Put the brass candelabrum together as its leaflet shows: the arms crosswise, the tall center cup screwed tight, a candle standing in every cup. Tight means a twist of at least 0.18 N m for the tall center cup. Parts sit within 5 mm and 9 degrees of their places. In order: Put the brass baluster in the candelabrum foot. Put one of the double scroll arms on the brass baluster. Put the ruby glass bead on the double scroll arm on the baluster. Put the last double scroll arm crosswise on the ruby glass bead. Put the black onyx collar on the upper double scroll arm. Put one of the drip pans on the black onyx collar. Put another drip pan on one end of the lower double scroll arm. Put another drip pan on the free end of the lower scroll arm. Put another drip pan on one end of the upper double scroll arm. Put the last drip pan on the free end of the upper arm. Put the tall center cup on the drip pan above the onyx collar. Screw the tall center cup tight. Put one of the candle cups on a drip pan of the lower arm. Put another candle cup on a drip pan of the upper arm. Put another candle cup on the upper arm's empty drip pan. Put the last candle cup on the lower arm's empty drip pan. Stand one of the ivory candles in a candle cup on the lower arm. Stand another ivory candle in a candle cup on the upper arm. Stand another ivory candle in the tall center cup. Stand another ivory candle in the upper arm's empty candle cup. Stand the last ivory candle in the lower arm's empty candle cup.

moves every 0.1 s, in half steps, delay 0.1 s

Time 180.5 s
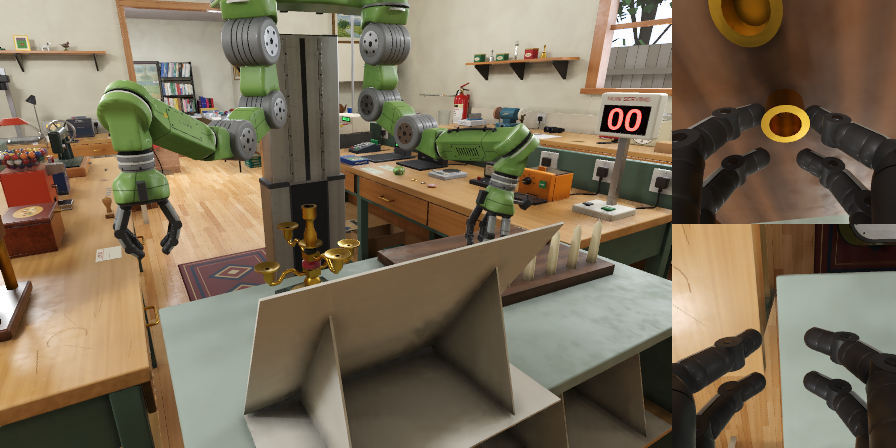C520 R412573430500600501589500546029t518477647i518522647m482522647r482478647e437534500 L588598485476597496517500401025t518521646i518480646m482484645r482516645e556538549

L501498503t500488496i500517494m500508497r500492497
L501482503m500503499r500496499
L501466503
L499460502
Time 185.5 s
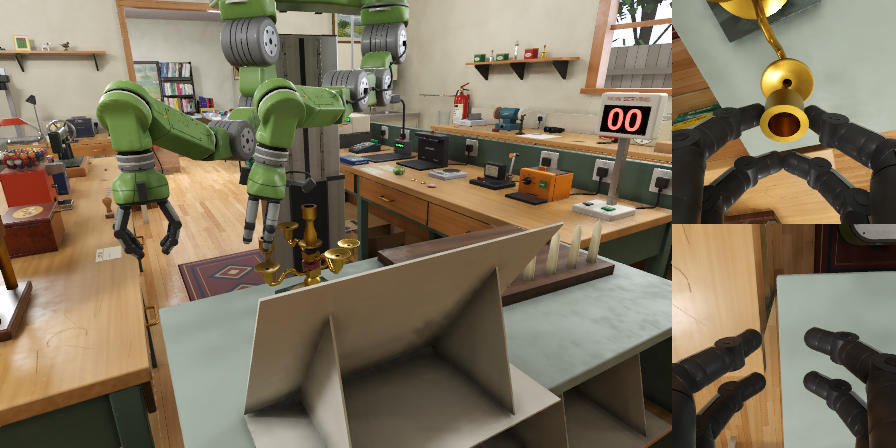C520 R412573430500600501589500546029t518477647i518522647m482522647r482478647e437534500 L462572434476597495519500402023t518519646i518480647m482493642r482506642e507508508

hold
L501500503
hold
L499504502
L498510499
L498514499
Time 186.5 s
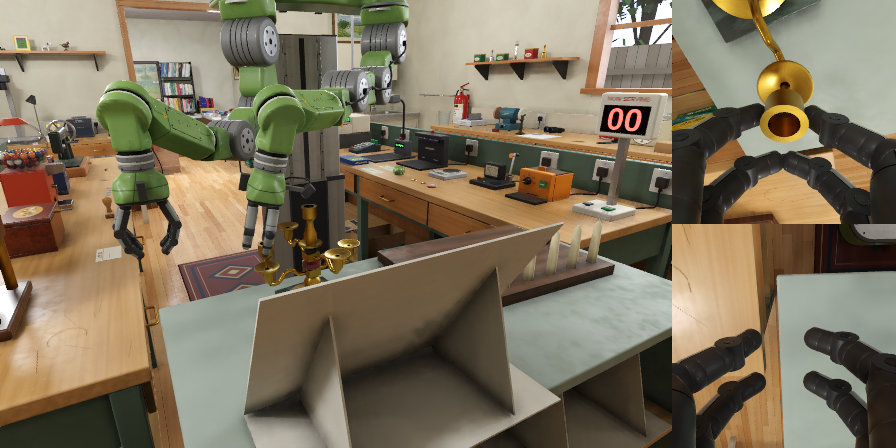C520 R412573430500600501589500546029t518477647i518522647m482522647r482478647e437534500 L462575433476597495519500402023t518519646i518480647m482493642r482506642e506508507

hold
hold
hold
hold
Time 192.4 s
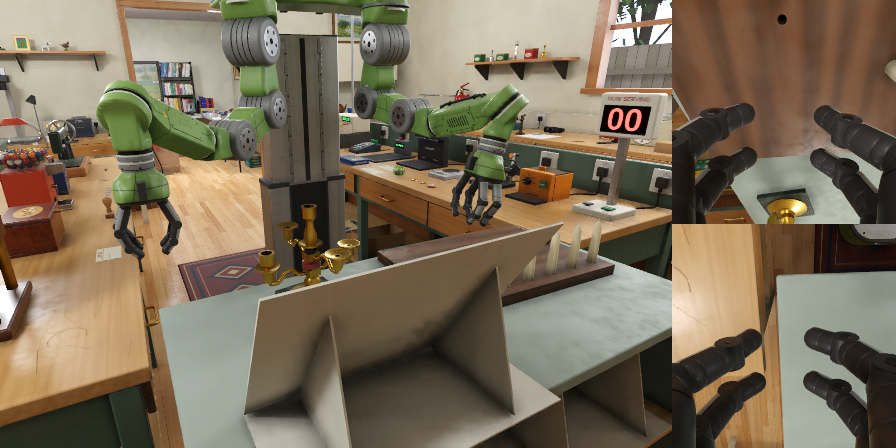C520 R412573430500600501589500546029t518477647i518522647m482522647r482478647e437534500 L580578481476597493529501404041t518529646i518471647m482472646r482529647e553527550

L592544543499498497500
L579538537
L559530528499498497500
L535520516
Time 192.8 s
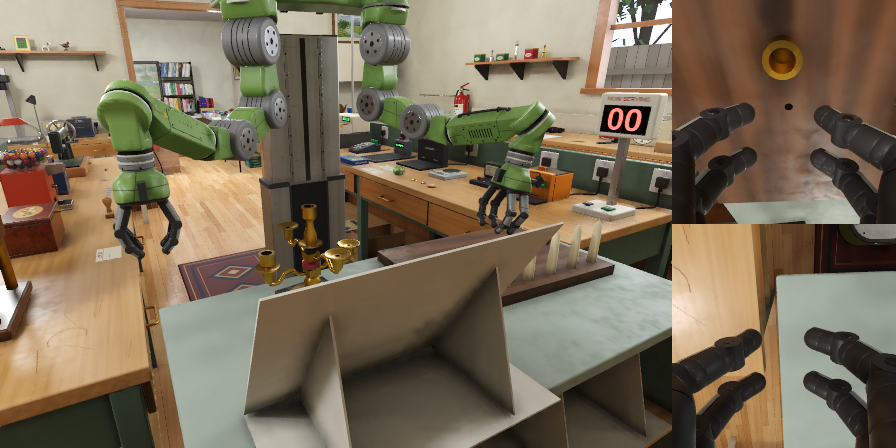C520 R412573430500600501589500546029t518477647i518522647m482522647r482478647e437534500 L599587489476597493530501405041t518529646i518471647m482472646r482529647e561530550

L513508509
L501502503
hold
hold
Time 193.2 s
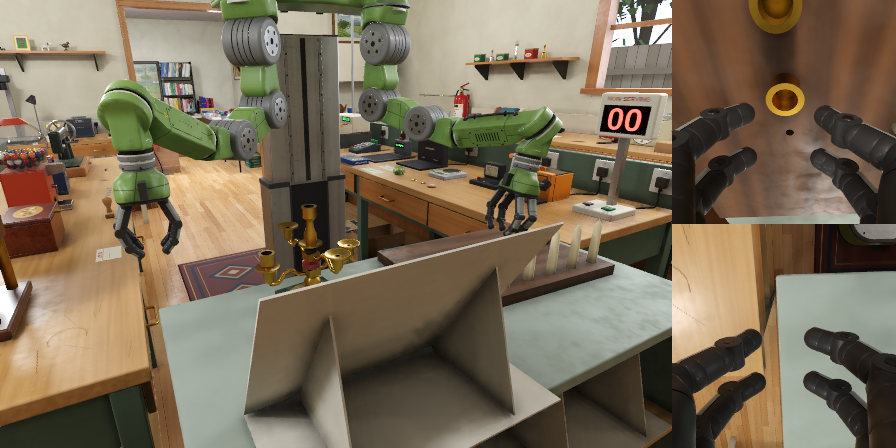C520 R412573430500600501589500546029t518477647i518522647m482522647r482478647e437534500 L604590491477597493531500405041t518529646i518471647m482472646r482529647e562531550

hold
hold
L499504502
L497504501
hold
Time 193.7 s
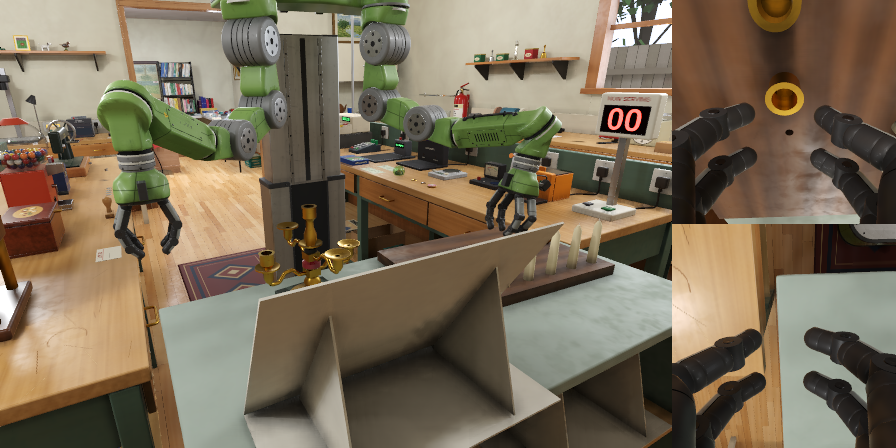C520 R412573430500600501589500546029t518477647i518522647m482522647r482478647e437534500 L604590491477597493531500405041t518529646i518471647m482472646r482529647e562532550

hold
hold
L501518503
L499538502
L499544502
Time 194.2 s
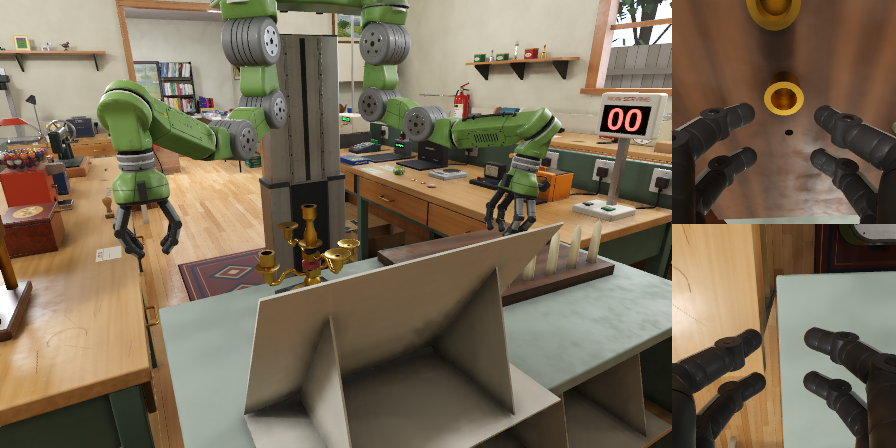C520 R412573430500600501589500546029t518477647i518522647m482522647r482478647e437534500 L604591491477597493531500405041t518529646i518471647m482472646r482529647e562532550

L498536499
L498522499
hold
hold
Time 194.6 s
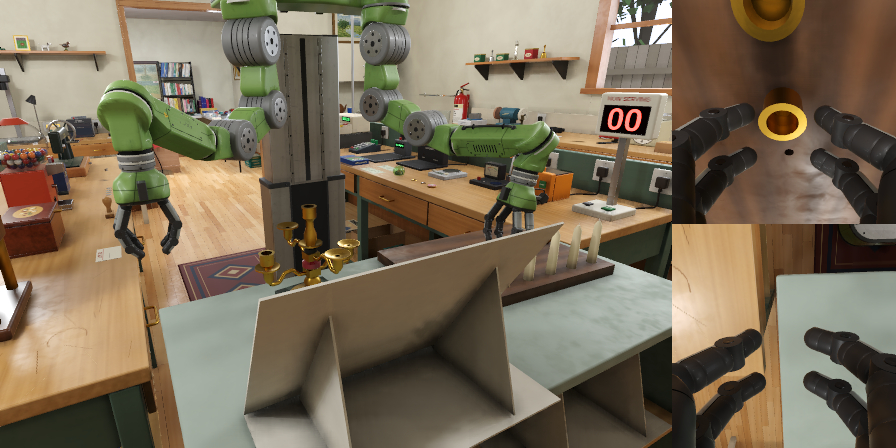C520 R412573430500600501589500546029t518477647i518522647m482522647r482478647e437534500 L603598491477597493531500405041t518529646i518471647m482472646r482529647e562535550

Lt500498500i500504499m500503500r500497500
Lt500492500i500509499m500508500r500491500
L501502503t500489500i500513500m500512500r500488500
Lt500492500i500507500m500507500r500492500
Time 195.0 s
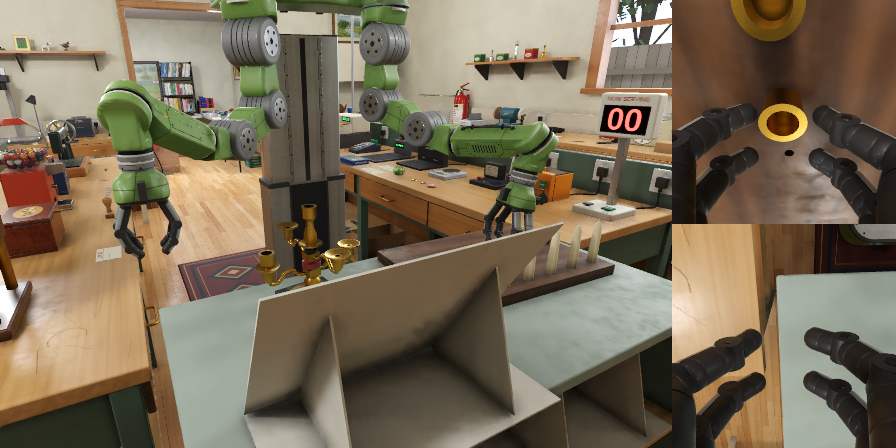C520 R412573430500600501589500546029t518477647i518522647m482522647r482478647e437534500 L603598491477597493531500405035t518526646i518475646m482474646r482526647e562535550

Lt500497499i500505498m500505498r500495498
Lt500494497i500512495m500508496r500491496
Lt500490496i500517493m500513494r500487494
Lm500511496r500489496
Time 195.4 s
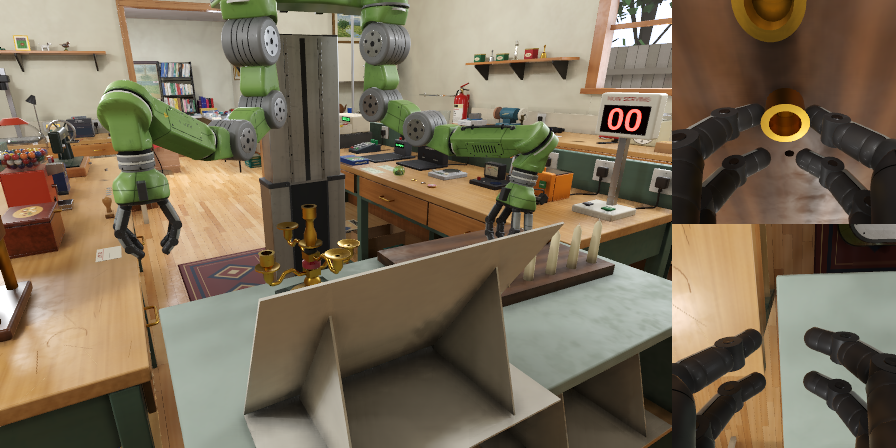C520 R412573430500600501589500546029t518477647i518522647m482522647r482478647e437534500 L603599491477597493531500405026t518521646i518480646m482484645r482516645e562535550

Lt500488497i500517495m500508498r500492498
Lt500488496
L499498502
L499482502i500517494
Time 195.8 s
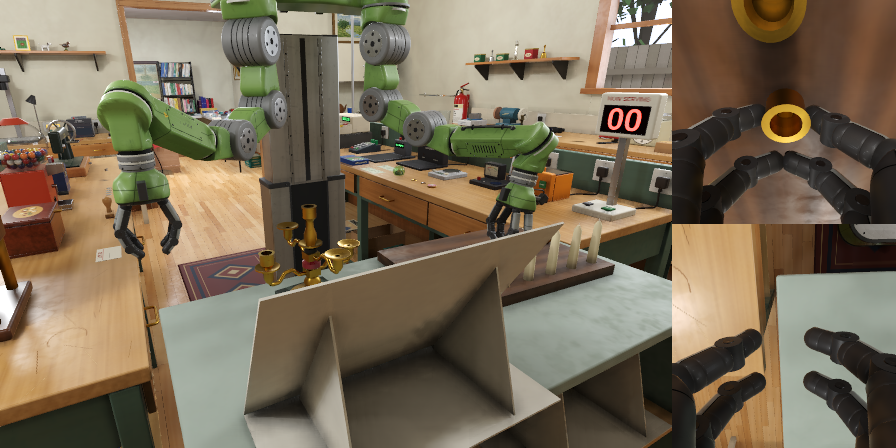C520 R412573430500600501589500546029t518477647i518522647m482522647r482478647e437534500 L603599491477597493531500405024t518520646i518480646m482493642r482507642e562535550

L501466503
L501460503
L499464502
L499478502
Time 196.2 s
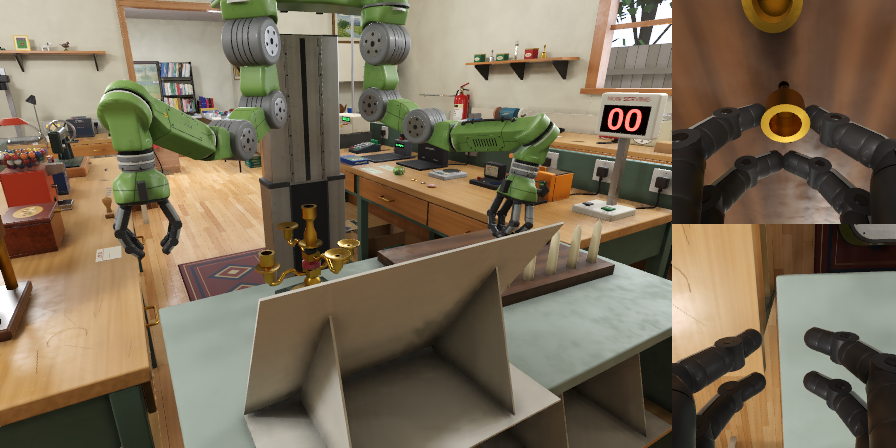C520 R412573430500600501589500546029t518477647i518522647m482522647r482478647e437534500 L603592491477597492531500405024t518520646i518480646m482493642r482506642e562533550

hold
hold
hold
L478492500
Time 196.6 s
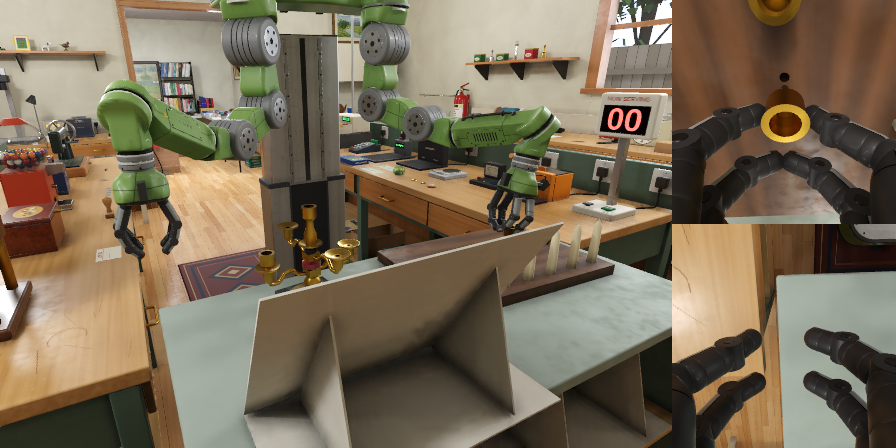C520 R412573430500600501589500546029t518477647i518522647m482522647r482478647e437534500 L603590491477597493531500405024t518520646i518480646m482493642r482506642e562532550

L453480495
L426468491
L407462487
L399460485
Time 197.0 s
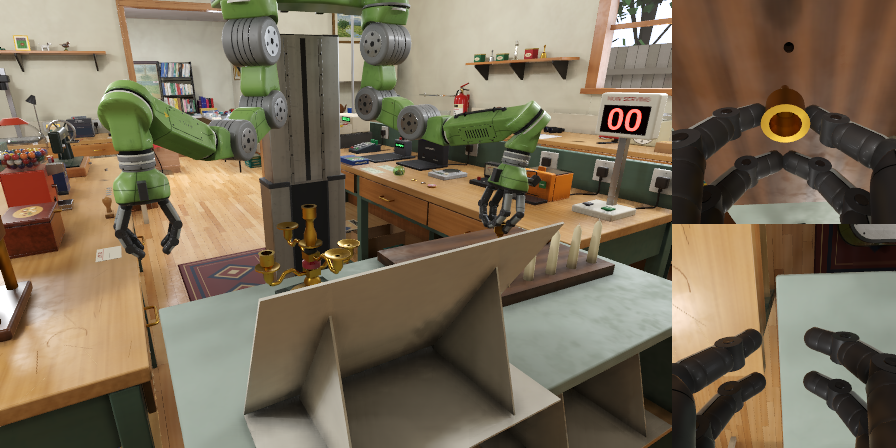C520 R413573430500600501589500546029t518477647i518522647m482522647r482478647e437534500 L594586490478597492531500405024t518520646i518480646m482493642r482506642e557531552

L400464483
L403464482501502503500e467490509
Re499494497 L404462485e471502507
Re499492497 L402462484e476504503
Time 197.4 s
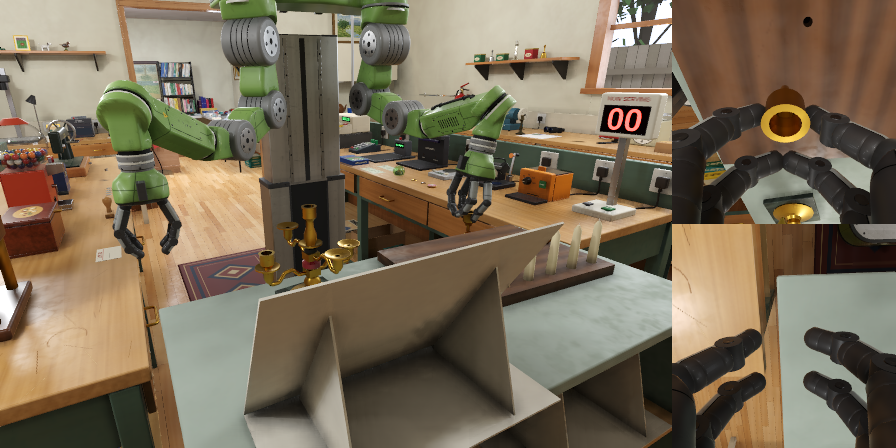C520 R412573430500600501589500546029t518477647i518522647m482522647r482478647e437534499 L573577486478597492531499405024t518520646i518480646m482493642r482506642e547528556

L403462482
L400466483
L399470484501502503500
L400472487
